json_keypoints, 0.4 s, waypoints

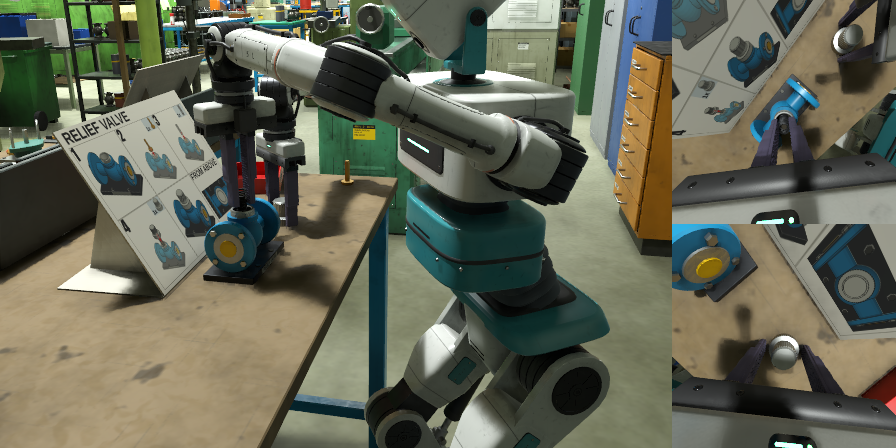R 354 -234 16, 0 0 -100, 31 -95 0, 66. L 454 -42 124, 0 0 -100, -93 -36 0, 19. Base. Camera 549 1021 463, -22 -91 -35, -97 25 -2
{"right": {"points": [353.8, -234.5, 136.4, 340.4, -193.3, 16.4, 367.2, -275.2, 16.3]}, "left": {"points": [454.3, -41.9, 244.4, 436.1, -49.1, 124.4, 472.6, -35.1, 124.4]}, "base": [0.0, 0.0, 0.000]}

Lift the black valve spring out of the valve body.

{"right": {"points": [354.3, -233.5, 171.2, 345.9, -207.6, 51.3, 362.8, -259.0, 51.2]}, "left": {"points": [454.2, -42.4, 272.0, 444.8, -46.2, 152.0, 463.5, -39.0, 152.0]}, "base": [-0.1, 0.0, 0.000]}
